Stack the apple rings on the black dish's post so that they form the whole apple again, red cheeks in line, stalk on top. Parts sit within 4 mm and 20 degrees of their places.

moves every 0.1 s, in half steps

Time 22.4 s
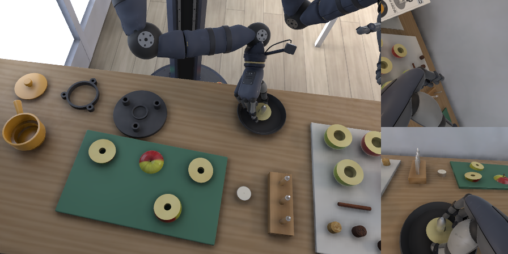C563 R555693360539586467445493417032t516513624i515576626m506544569r490541561l479540555e472649388 L599618354422501438442461572096t515512623i521394624m504394625r487393622l472396602e592673441

hold
R500504498
Rt499503500i500495499
Rt500501500i500498500
Rt500499500i500501500
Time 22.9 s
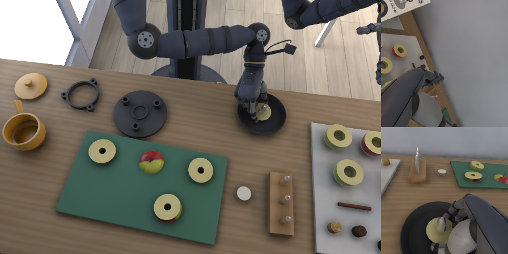C563 R555693360539586467445493417033t516513624i515577626m506544569r490541561l479540555e472649388 L599618354422501438442461572096t515512623i521394624m504394625r487393622l472396602e592673441

Rt500498500i500502500
Rt500496500i500503500
Rt500495500i501504500
Rt499486500i500513500m500500503r500500502l500500502
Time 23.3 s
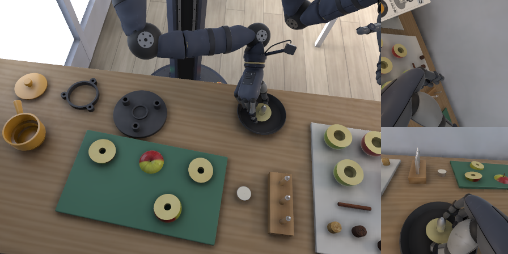C563 R555693360539586467445493417036t517511624i515580626m506544569r490541561l479540555e472649388 L599618354422501438442461572096t515512623i521394624m504394625r487393622l472396602e592673441

Rt498479499i500516500m500500504r500500503
Rt497479498m500500504r500500503
Rt496484497l500500502
R500500500m500500502r500500502
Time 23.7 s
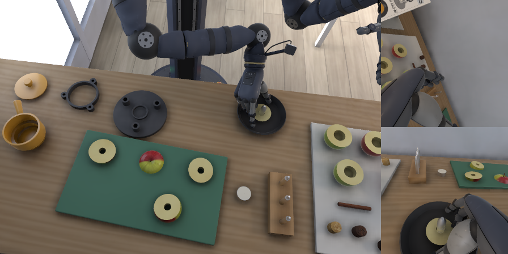C563 R556693360539586467445493417066t516489623i515596626m506544573r490541564l478540557e472649388 L600618354422501438442461572096t515512623i521394624m504394625r487393622l472396602e592673441

R500486500t498497499m500500501e499506504
R500464502t498499499r500500502l500499501e497510506
R498436500t500505501
R495416493500498500500t501510502e495472477
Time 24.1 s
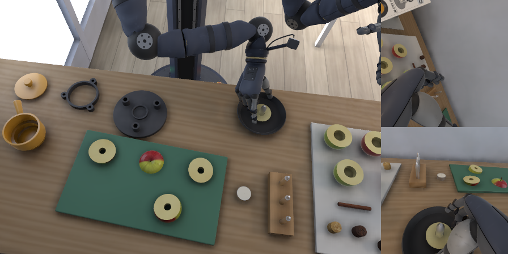C563 R555685360539586467445493417067t514488623i515596626m506544574r490541566l478539559e472650388 L600618354422501438442461572096t515512623i521394624m504394625r487393622l472396602e592673441

R474420472500492498500e468460457
R449440448500488498500t501506501e433464450
R431464431503486496500e409476458
R424482426503486496500e397482469
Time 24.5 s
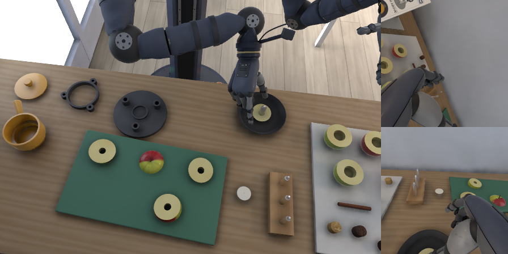C563 R546672350543586471452495413058t515497624i515596626m506544574r490541566l478539559e459642378 L600619354422501438442461572096t515512623i521394624m504394625r487393622l472396602e592673441

R422494426503486496500e394482478
R422500428502484498500e393484488
R422504426500484498500e401492502
R420510424503486496500
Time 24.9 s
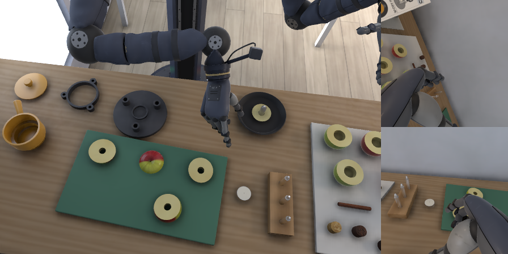C563 R529671334547585478462497407058t515497624i515596626m506544574r490541566l478539559e436639376 L600618354422501438442461572096t515512623i521394624m504394625r487393622l472396602e592673441

R422520424503486496500
R428528429501486496500
R440538439502488498500
R451542448502490498500
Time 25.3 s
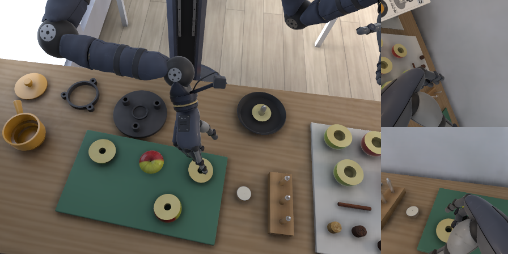C563 R513677318551585485472499404058t515497624i515596626m506544574r490541566l478539559e420638379 L599618354422501438442461572096t515512623i521394624m504394625r487393622l472396602e592673441

R469536465500492498500e477498507
R483526481e490498502
R493512493
R498504500500500500500
